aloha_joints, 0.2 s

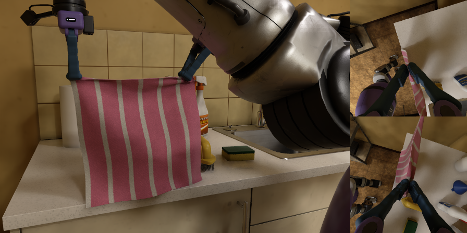R joints 112 -14 -83 53 -65 72 -19, 468 240 280, 4 54 -84, 100 -1 4, 2. L joints -21 132 19 76 130 -93 92, 468 503 280, -1 0 -100, 100 0 -1, 2. Torso joints 231. Camera -151 501 287, 92 -35 -17, -35 -94 1
[-0.372, 2.312, 0.336, 1.321, 2.267, -1.621, 1.609, 0.02, 1.948, -0.250, -1.445, 0.933, -1.140, 1.258, -0.339, 0.02, 0.231]

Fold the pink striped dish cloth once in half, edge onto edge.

[-0.515, 2.365, 0.386, 1.192, 2.295, -1.590, 1.565, 0.00, 1.902, -0.253, -1.460, 0.873, -1.181, 1.186, -0.412, 0.00, 0.230]
